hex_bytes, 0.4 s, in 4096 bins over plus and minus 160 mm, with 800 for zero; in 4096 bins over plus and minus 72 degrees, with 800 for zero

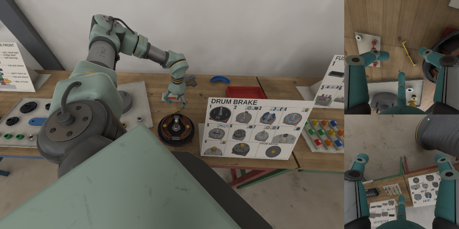R 522 218 -148, 0 100 0, -67 0 74, 142, tips 0 -82 147, 71 41 147, -71 41 147. L 25 591 521, 0 100 0, 62 0 -79, 65, tips 0 49 147, 32 -18 139, -32 -18 139. Base. Head 48 54. Camera 676, 0 81 59, 100 0 0

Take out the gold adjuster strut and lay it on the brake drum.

8008008008008008000008008008008008008008008008007F380087E800800800C3180072F74F7878417EE86C8407EE800800800800800
